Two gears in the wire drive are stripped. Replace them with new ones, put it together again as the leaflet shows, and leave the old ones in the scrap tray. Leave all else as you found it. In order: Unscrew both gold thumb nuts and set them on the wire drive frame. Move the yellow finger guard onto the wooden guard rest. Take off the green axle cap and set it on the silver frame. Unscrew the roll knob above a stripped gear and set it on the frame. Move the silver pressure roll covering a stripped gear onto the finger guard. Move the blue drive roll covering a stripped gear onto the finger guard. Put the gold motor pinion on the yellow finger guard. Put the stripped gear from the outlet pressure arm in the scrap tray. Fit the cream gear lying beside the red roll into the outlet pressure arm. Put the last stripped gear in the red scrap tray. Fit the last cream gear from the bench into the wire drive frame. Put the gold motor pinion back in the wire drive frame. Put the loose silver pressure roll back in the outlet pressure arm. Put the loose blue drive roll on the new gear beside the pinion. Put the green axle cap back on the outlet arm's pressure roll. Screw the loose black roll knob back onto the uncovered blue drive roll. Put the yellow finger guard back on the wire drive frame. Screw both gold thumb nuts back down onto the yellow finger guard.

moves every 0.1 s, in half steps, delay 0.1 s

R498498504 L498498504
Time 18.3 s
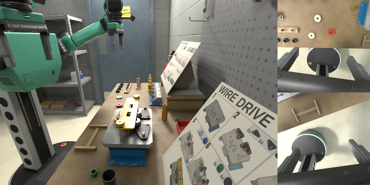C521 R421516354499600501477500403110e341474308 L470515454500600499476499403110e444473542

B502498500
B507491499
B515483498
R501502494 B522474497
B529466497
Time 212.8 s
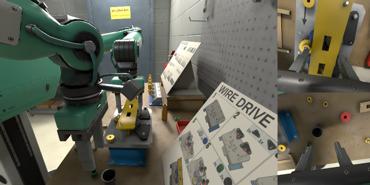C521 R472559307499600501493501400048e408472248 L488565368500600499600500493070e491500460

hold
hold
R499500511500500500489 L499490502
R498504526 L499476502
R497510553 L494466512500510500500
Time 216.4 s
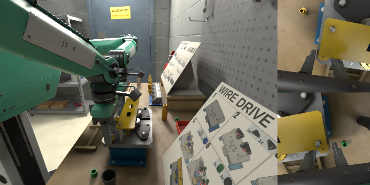C521 R472575342499600501493501400037e433475271 L477575395499600500493500400037e484509486

hold
hold
R497498501500500500463 L498498499501500498463
hold
R498500499
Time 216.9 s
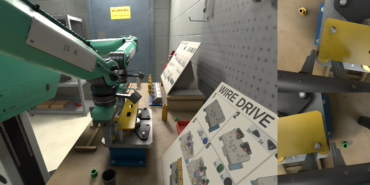C521 R472577342499600501493501400026e434476271 L477576395500600500493500400025e484510486

hold
hold
hold
R498484499 L498482499
R498464499 L498464499
R497436501e481466497 L496438500
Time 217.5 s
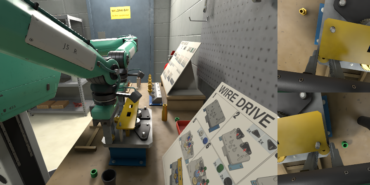C521 R472575342499600501492501400026e433476271 L477574395500600500493500400025e484510486

R496418500e475460496 L497422501
R498420499e476466494 L504428500
R500436500500496500500e482478495 L512448499500494500500
R504462500500476500500e495496497 L513472497500462500500
R509480500500450500500e504514493 L513486497500426500500
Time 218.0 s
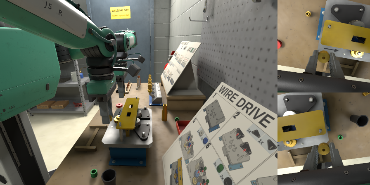C521 R472557342499600501495501400026e427467269 L478558395500600500497500400025e483502486

R507492499500422500500e508526488 L510494498500404500500
R505496498500402500500e509532487 L510496498500394500500e498488499
R504496497500394500500 L508494497498392499500e498488499
R504496500500392500500 L508494497499390497500
R504498500500392500500e511532492 L509494500500390500500
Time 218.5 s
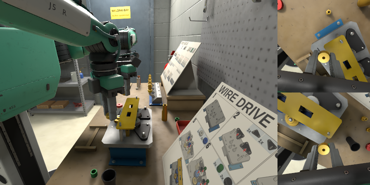C521 R475555342499600501568501427026e428472266 L482557394500600499577500436025e483499486

R504498500500392500500 L509496500500390500500
R504498500501392498500e508528493 L510496498500388500500e499486497
R504498500501392498500 L510496498501390498500e500484496
R505498498500394500500 L510494498501390498500e500488496
R505498498500392500500 L509494500501388498500e499490497
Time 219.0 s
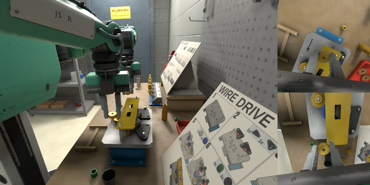C521 R477555342499600501599501515026e430480264 L485557394500600500596500529025e482496486

R504500500500392500500 L509496500498390499500e498492499
R504498500501392498500 L508496497498392499500e499490497
R504498500501392498500 L510496498500390500500
R504498500500392500500e507522499 L510496498500388500500
R504500500500390500500 L509498500501388498500
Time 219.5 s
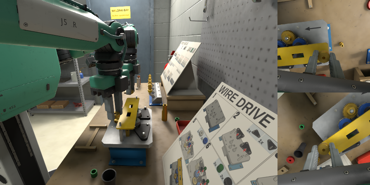C521 R478555342499600500543500590026e432486263 L488556394500600499527501596025e482493486

R504500500500392500500e507520499 L509496500501390498500e499486493
R505502498500400500500 L510496498500390500500e499482493
R504502500501410498500 L510496498500390500500
R504508500501444498500 L510498498500402500500
R505514498 L512500499500418500500
